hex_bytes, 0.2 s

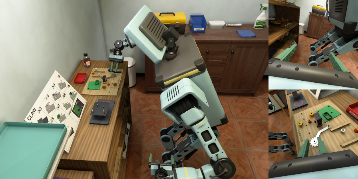R -201 932 1383, -23 67 -71, -95 0 31, 28. L 111 1086 701, 11 27 96, 99 -1 -11, 110. Base. Camera 1839, -3 63 77, 100 4 0

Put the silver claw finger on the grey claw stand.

7C38098AD7FF817809BDD800800800800800800000800800800
